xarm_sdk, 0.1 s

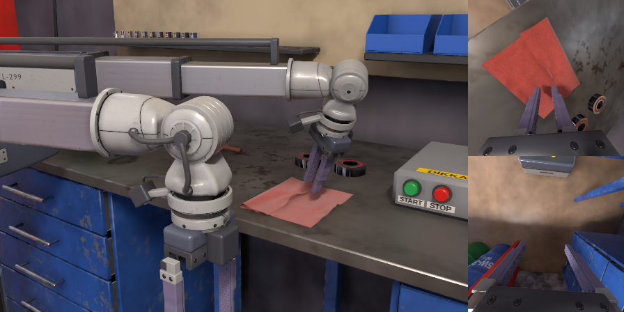R 730 36 926, 0 0 -100, 0 100 0, 80. L 642 498 947, -36 22 -91, -77 48 42, 22. Camera 1035 -325 1279, -56 78 -29, 81 58 -1
right.set_servo_cartesian([730.2, 35.9, 925.7, -180.0, -0.1, -180.0])
right.set_gripper_position(850)
left.set_servo_cartesian([642.1, 498.0, 947.2, 155.3, -0.3, -121.9])
left.set_gripper_position(239)

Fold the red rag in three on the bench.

right.set_servo_cartesian([730.3, 35.9, 925.7, -180.0, 0.0, -180.0])
left.set_servo_cartesian([649.2, 496.5, 942.7, 157.9, -0.1, -118.4])
left.set_gripper_position(281)
